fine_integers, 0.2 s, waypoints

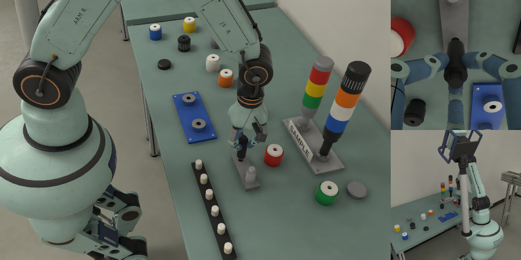R 416 -114 91, 1 0 -100, -86 51 0, 18, tips 0 -17 145, 15 8 145, -15 9 146. Base. Camera 134 -693 804, 17 66 -73, 97 -24 1
41555,-11443,9083,-15589,27201,-22,1811,0,-1686,14534,1464,798,14549,-1541,856,14604,0,0,0

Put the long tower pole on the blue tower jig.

40141,-8679,11557,-16938,26391,-12,308,0,398,13336,-1150,-639,12649,1230,-684,12591,-3,10,0
